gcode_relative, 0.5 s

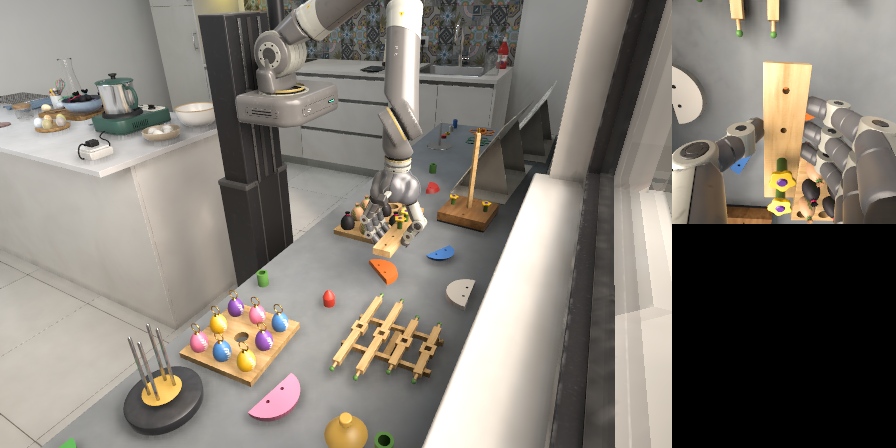R 500 -196 924, -3 1 -100, -100 -1 3, 39, tips 0 -32 176, 30 30 178, 0 30 178, -30 30 178. Base. Camera 840 -1044 1451, -45 76 -48, 87 49 -3

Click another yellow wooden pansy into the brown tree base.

G91 G1 X-81.4 Y-52.3 Z-11.4 A0.1 B0.0 C2.9 S24.0
